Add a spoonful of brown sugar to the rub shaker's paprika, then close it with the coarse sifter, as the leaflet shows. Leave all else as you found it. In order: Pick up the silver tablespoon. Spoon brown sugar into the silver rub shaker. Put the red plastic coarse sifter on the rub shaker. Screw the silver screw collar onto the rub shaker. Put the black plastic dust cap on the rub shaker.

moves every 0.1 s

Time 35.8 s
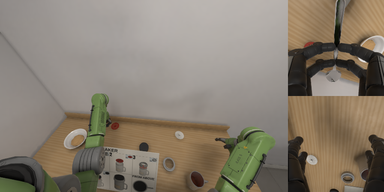C541 R620660304510599513490514402126t518426647i518574647m482574647r482426647e561624246 L422661351481598492413479455003t518510630i518491630m482491630r482507630e445612281 E506541

L460501492496508499500
L461501493496508499500
L461501492495508499500
L461501492495509499500
L462502492494509498500
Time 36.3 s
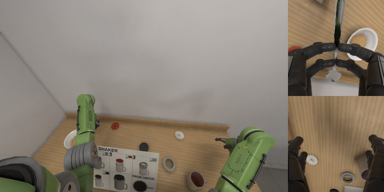C541 R620660304510599513490514402126t518426647i518574647m482574647r482426647e561624246 L404662348482597487408479469003t518510630i518491630m482491630r482507630e437609284 E506541

L463503492494508498500
L464504492494508499500
L466505491493508500500
L468506490493508500500e484500511
L470508490493508499500e484505510
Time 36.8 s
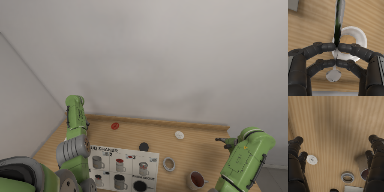C541 R620660304510599513490514402126t518426647i518574647m482574647r482426647e561624246 L383665343482596477403479487003t518510630i518491630m482491630r482507630e429606289 E506541

L470509489492508499500
L470509490492507500500
L472510491492507500500e485504511
Re500499500 L474512491492507501500
L477511492493507501500e488507509
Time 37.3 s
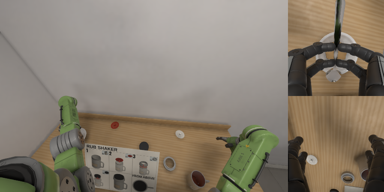C541 R620656304510599513490514402126t518426647i518574647m482574647r482426647e562622246 L368667338480591465402480503003t518510630i518491630m482491630r482507630e420604295 E506541

L481508493494505501500
L487508493495504501500
L491503496497503501500
L496503497
L499501498500501500500
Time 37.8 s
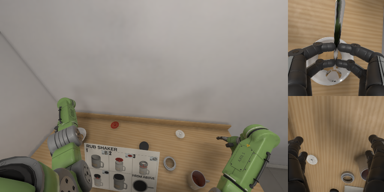C541 R620655304510599513490514402126t518426647i518574647m482574647r482426647e562621246 L361670335477588459403480511003t518510630i518491630m482491630r482507630e417604298 E506541

Li500504498r500497499
hold
hold
hold
hold
L502497499
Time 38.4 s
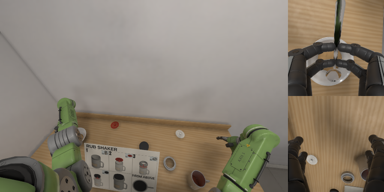C541 R620655304510599513490514402126t518426647i518574647m482574647r482426647e562621246 L361670335477588459403480512003t518510630i518491630m482491630r482507630e417604298 E506541

L502496499
hold
hold
hold
B496500500
B485500500
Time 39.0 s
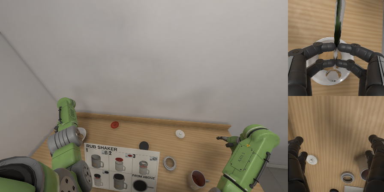C541 R620656304510599513490514401126t518426647i518574647m482574647r482426647e562621246 L361670335477588459403480512003t518510630i518491630m482491630r482507630e417604297 E506541

B469500500
B457500500
B453500500
B461500500
B476500500
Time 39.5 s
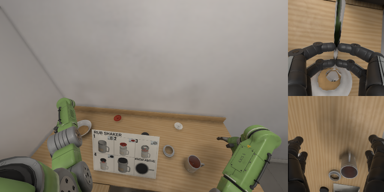C540 R620654305510598514490515402126t518426647i518574647m482574647r482426647e562621251 L361669337477589460403480511003t518510630i518491630m482491630r482507630e418604303 E506541

hold
hold
hold
hold
hold
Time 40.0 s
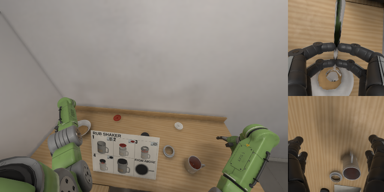C541 R620656303510599512490513401126t518426647i518574647m482574647r482426647e562620243 L361670334477588458403480512003t518510630i518491630m482491630r482507630e417603294 E506541

hold
hold
hold
hold
hold
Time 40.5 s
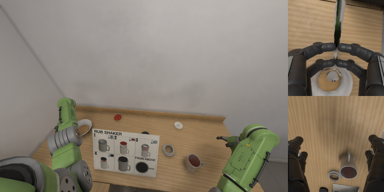C541 R620655305510599513490514402126t518426647i518574647m482574647r482426647e562621248 L361669336477588459403480511003t518510630i518491630m482491630r482507630e417604299 E506541

L501500500
R500499497 L500498495 B501500500
L499498491 B503500500
L499498490 B506500500
R501500499 L500499490 B509500500
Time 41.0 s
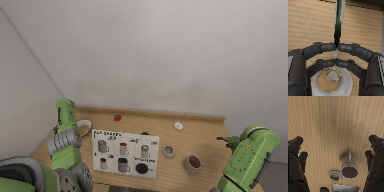C541 R620655304510599513490514402126t518426647i518574647m482574647r482426647e562621247 L361669334477588460403480511003t518510630i518491630m482491630r482507630e417605297 E506541

L500500490 B512500500
L500500489 B514500500
L499500486 B515500500
L499499483 B515500500
L498498481 B516500500
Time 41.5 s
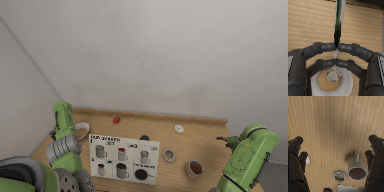C541 R620655304510599513490514401126t518426647i518574647m482574647r482426647e562621245 L360670327477588459403480512003t518510630i518491630m482491630r482507630e419607290 E506541

L498498482 B516500500
L499499483 B515500500
L500500485 B514500500
L499500486 B513500500
L499499488 B512500500
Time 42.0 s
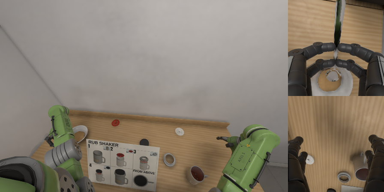C541 R620655304510599513490514402126t518426647i518574647m482574647r482426647e562621245 L359670319477588460403480512003t518510630i518491630m482491630r482507630e420609284 E506541

L499498490 B510500500
L500499492 B507500500
L500499494 B504500500
hold
hold
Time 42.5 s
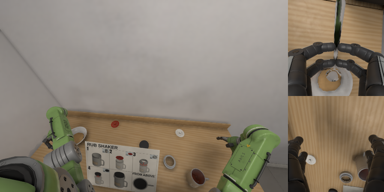C541 R620655304510599513490514402126t518426647i518574647m482574647r482426647e562621246 L359669316477588459403480512003t518510630i518491630m482491630r482507630e421609282 E506541

hold
hold
hold
L501500500500499500500
L502500500499498499500
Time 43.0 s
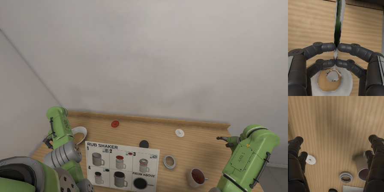C541 R620655304510599513490514402126t518426647i518574647m482574647r482426647e562621246 L359670317477588459403480511003t518510630i518491630m482491630r482507630e421609283 E506541

L502501500499497497500
L503501501498495496500
L504501503498493495500e489499512
L505503504497492495500
L505505503497492494500e487501514
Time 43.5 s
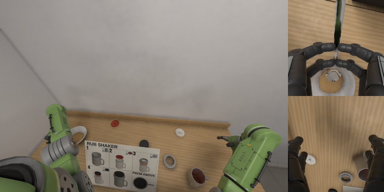C541 R620653304510599513490514402126t518426647i518574647m482574647r482426647e562620246 L361669318489587453401488501003t518510630i518491630m482491630r482507630e417606288 E506541

Re500496500 L505505504497492494500
L504507503497493495500
L503505504498494496500e489497513
L503506502498496497500
L502506502498498499500
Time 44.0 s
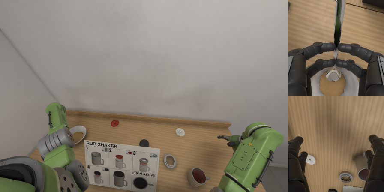C541 R620652304510599513490514402126t518426647i518574647m482574647r482426647e562618246 L363671320501585448401495491003t518510630i518491630m482491630r482507630e410603295 E506541

L501506502
L501508502499500500500
L500507502499500500500
L500508501499500500500
L500507501499500500500
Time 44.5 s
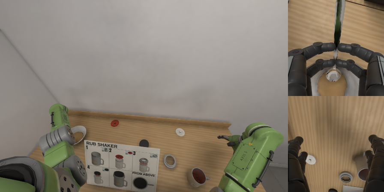C541 R620652304510599513490514402126t518426647i518574647m482574647r482426647e562618246 L363676321501584445401495491003t518510630i518491630m482491630r482507630e409604298 E506541

L501505500
L501503500i500505497m500504498r500498499
L501502499
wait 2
L501499499
hold
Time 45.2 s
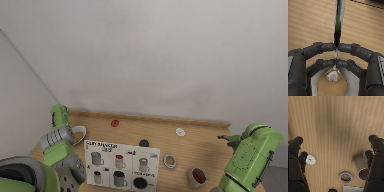C541 R620652304510599513490514402126t518426647i518574647m482574647r482426647e562618246 L363677322501583445401495491003t518510630i518491630m482491630r482507630e408605299 E506541

L501501500e501506500
L502502500
L502503500
L502502500501500500500
L502504500
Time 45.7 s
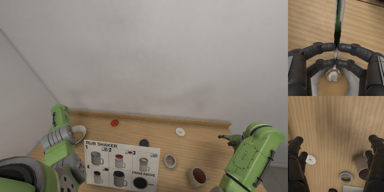C541 R620651304510599513490514402126t518426647i518574647m482574647r482426647e562617246 L363678322501584445401495491003t518510630i518491630m482491630r482507630e408606299 E506541

L501503501502500501500
L500503501503500501500
L500504501503500500500
L500504501503500500500
L500503501503500500500
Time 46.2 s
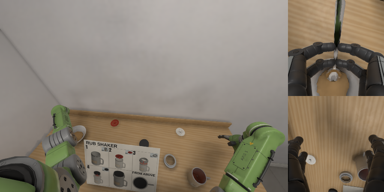C541 R620651304510599513490514402126t518426647i518574647m482574647r482426647e562617246 L363680324501586449401495491003t518510630i518491630m482491630r482507630e409608298 E506541

L501504501503500500500
L501503501503500501500
L501502501503500501500
L500501502503500500500
L500502502503500500500
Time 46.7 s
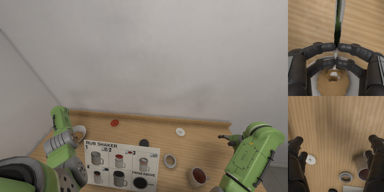C541 R620651304510599513490514402126t518426647i518574647m482574647r482426647e562617246 L363682325500588453401495490003t518510630i518491630m482491630r482507630e410611297 E506541

L500502502503500500500
L501502501503500500500
L501502501503500500500
hold
L501500501502500500500
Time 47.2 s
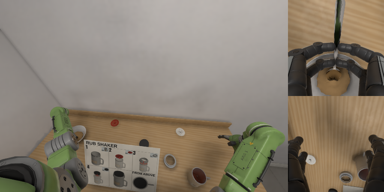C541 R620651304510599513490514402126t518426647i518574647m482574647r482426647e562617246 L363683327500590457401496490003t518510630i518491630m482491630r482507630e410613295 E506541

hold
hold
hold
hold
hold
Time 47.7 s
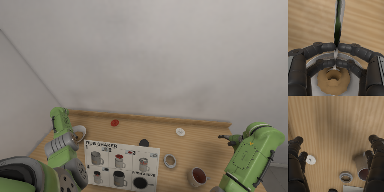C541 R620651304510599513490514402126t518426647i518574647m482574647r482426647e562617246 L363683327500591458401496490003t518510630i518491630m482491630r482507630e410613295 E506541

hold
hold
hold
hold
hold
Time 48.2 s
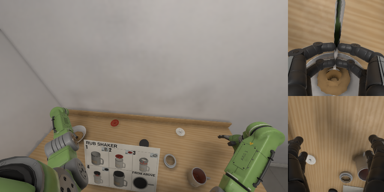C541 R620651304510599513490514402126t518426647i518574647m482574647r482426647e562617246 L363683327500591458401496490003t518510630i518491630m482491630r482507630e410613295 E506541

hold
hold
hold
hold
hold
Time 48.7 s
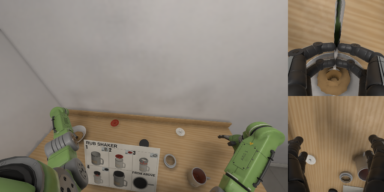C541 R620651304510599513490514402126t518426647i518574647m482574647r482426647e562617246 L363683327500591458401496490003t518510630i518491630m482491630r482507630e410613295 E506541

hold
hold
hold
hold
hold
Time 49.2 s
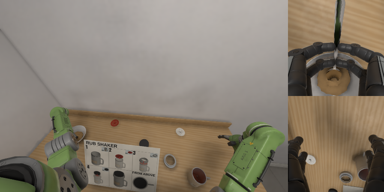C541 R620651304510599513490514402126t518426647i518574647m482574647r482426647e562617246 L363683327500591458401496490003t518510630i518491630m482491630r482507630e410613295 E506541

hold
hold
hold
hold
hold
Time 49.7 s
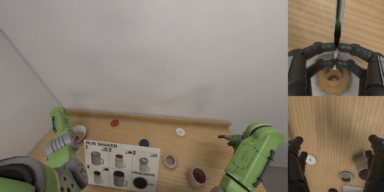C541 R620651304510599513490514402126t518426647i518574647m482574647r482426647e562617246 L363683327500591458401496490003t518510630i518491630m482491630r482507630e410613295 E506541

hold
hold
hold
hold
hold
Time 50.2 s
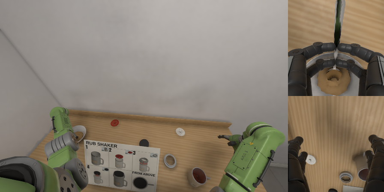C541 R620651304510599513490514402126t518426647i518574647m482574647r482426647e562617246 L363683327500591458401496490003t518510630i518491630m482491630r482507630e410613295 E506541

hold
hold
hold
hold
hold
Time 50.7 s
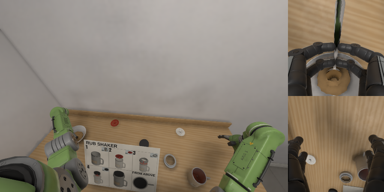C541 R620651304510599513490514402126t518426647i518574647m482574647r482426647e562617246 L363683327500591458401496490003t518510630i518491630m482491630r482507630e410613295 E506541

hold
hold
hold
hold
L500500499
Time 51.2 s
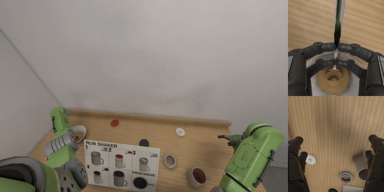C541 R620651304510599513490514402126t518426647i518574647m482574647r482426647e562617246 L363683327500591458401496490003t518510630i518491630m482491630r482507630e410613295 E506541

L500500499501500501500
L501501500
L501501501501500500500
L500501502502500500500
L500502502503500500500
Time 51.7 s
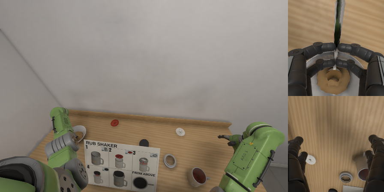C541 R620651304510599513490514402126t518426647i518574647m482574647r482426647e562617246 L363684328500591460401495490003t518510630i518491630m482491630r482507630e410614295 E506541

L501503502503500500500
L500502502503500500500
L500502503503500500500
L501502503503500501500
L501502503504500501500
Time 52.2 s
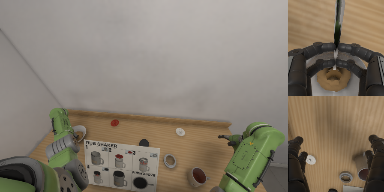C541 R620651304510599513490514402126t518426647i518574647m482574647r482426647e562617246 L363686330500594465401496490003t518510630i518491630m482491630r482507630e411616294 E506541

L500502503504500500500
L500501502503500500500
L500500502503500500500
L500500502503500500500
L500500501503500500500
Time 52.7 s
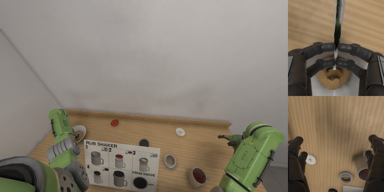C541 R620651304510599513490514402126t518426647i518574647m482574647r482426647e562617246 L363687332499596471401496489003t518510630i518491630m482491630r482507630e412617292 E506541

L501499501
L501499501502500501500
hold
L501499500
hold
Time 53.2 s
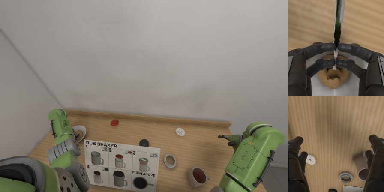C541 R620651304510599513490514402126t518426647i518574647m482574647r482426647e562617246 L363687333499596474401496489003t518510630i518491630m482491630r482507630e412618291 E506541

hold
hold
hold
hold
hold
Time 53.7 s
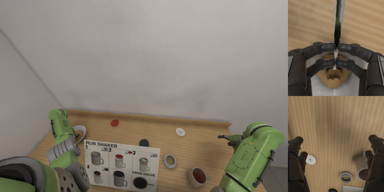C541 R620651304510599513490514402126t518426647i518574647m482574647r482426647e562617246 L363687333499596474401496489003t518510630i518491630m482491630r482507630e412618291 E506541

hold
Li499506496m499503498
hold
hold
hold
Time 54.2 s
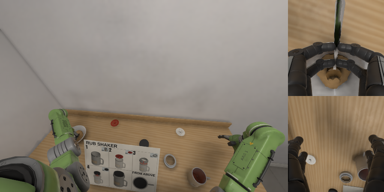C541 R620651304510599513490514402126t518426647i518574647m482574647r482426647e562617246 L363687333499596474401496489003t518510630i518491630m482491630r482507630e412618291 E506541

hold
hold
hold
hold
hold
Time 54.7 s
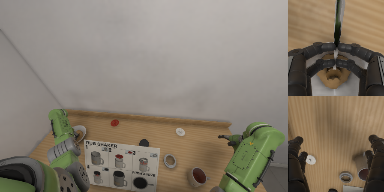C541 R620651304510599513490514402126t518426647i518574647m482574647r482426647e562617246 L363687333499596474401496489003t518510630i518491630m482491630r482507630e412618291 E506541

hold
hold
hold
hold
hold
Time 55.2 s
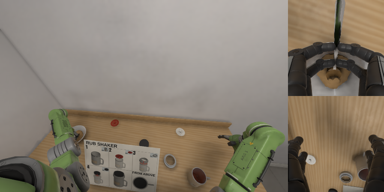C541 R620651304510599513490514402126t518426647i518574647m482574647r482426647e562617246 L363687333499596474401496489003t518510630i518491630m482491630r482507630e412618291 E506541

hold
hold
hold
hold
hold
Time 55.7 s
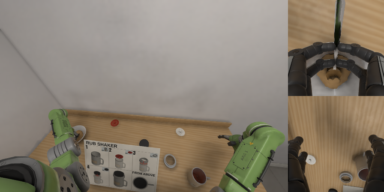C541 R620651304510599513490514402126t518426647i518574647m482574647r482426647e562617246 L363687333499596474401496489003t518510630i518491630m482491630r482507630e412618291 E506541

hold
hold
hold
hold
hold
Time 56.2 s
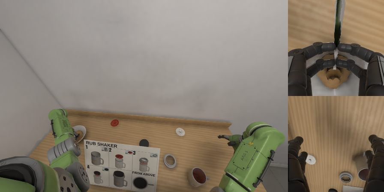C541 R620651304510599513490514402126t518426647i518574647m482574647r482426647e562617246 L363687333499596474401496489003t518510630i518491630m482491630r482507630e412618291 E506541

hold
hold
hold
hold
hold
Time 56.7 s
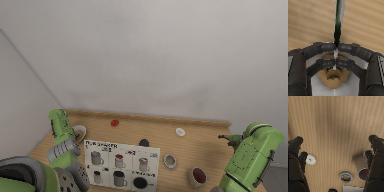C541 R620651304510599513490514402126t518426647i518574647m482574647r482426647e562617246 L363687333499596474401496489003t518510630i518491630m482491630r482507630e412618291 E506541

hold
hold
hold
hold
hold
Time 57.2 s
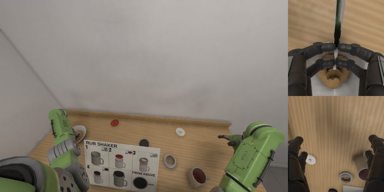C541 R620651304510599513490514402126t518426647i518574647m482574647r482426647e562617246 L363687333499596474401496489003t518510630i518491630m482491630r482507630e412618291 E506541

hold
hold
hold
hold
hold
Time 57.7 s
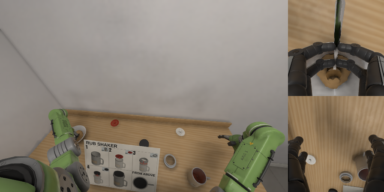C541 R620651304510599513490514402126t518426647i518574647m482574647r482426647e562617246 L363687333499596474401496489003t518510630i518491630m482491630r482507630e412618291 E506541

hold
hold
hold
hold
L501499500501500500500
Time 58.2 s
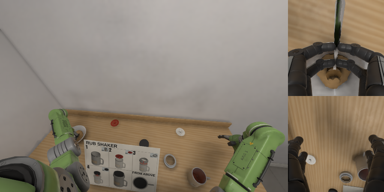C541 R620651304510599513490514402126t518426647i518574647m482574647r482426647e562617246 L363687333499596474401496489003t518510630i518491630m482491630r482507630e412618291 E506541

L501499500502500500500
L500499500503500500500
L500499500503500500500
L501500500504500500500
L500499501505500501500
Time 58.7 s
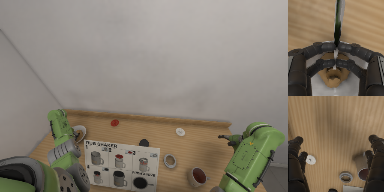C541 R620651304510599513490514402126t518426647i518574647m482574647r482426647e562617246 L363687333499598478401496489003t518510630i518491630m482491630r482507630e413620290 E506541

L500499501506500501500
L500498501505500500500
L500498501505500500500
L500499501506500500500
L501500500506500500500
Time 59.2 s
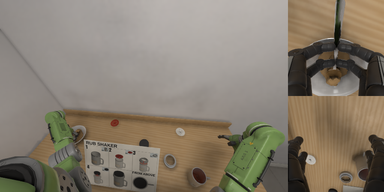C541 R620651304510599513490514402126t518426647i518574647m482574647r482426647e562617246 L362687335498599488401497489003t518510630i518491630m482491630r482507630e414623286 E506541

L501499500505500501500
L501498501505500501500
L501498500506500500500
L500498500506500500500
L500499499506500501500
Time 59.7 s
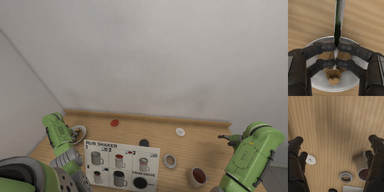C541 R620651304510599513490514402126t518426647i518574647m482574647r482426647e562617246 L362687336498600496401497489003t518510630i518491630m482491630r482507630e416626282 E506541

L501499500506500501500
L501499500506500500500
L500498499506500500500
L501498498506500500500
L501498497506500501500
